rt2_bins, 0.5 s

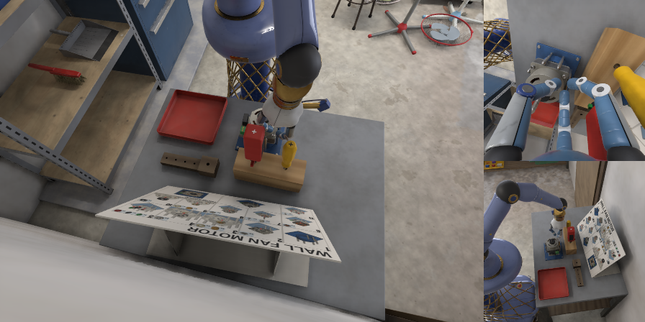R 463 196 128, -13 -10 -99, 96 -25 -10, 12, tips 0 -14 147, 12 7 146, -12 7 146. Base. Camera 830 219 688, -41 -14 -90, -23 97 -5

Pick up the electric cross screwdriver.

0 128 128 140 128 128 128 233 128 128 128 128 128 128 128 128 128 128 128 128
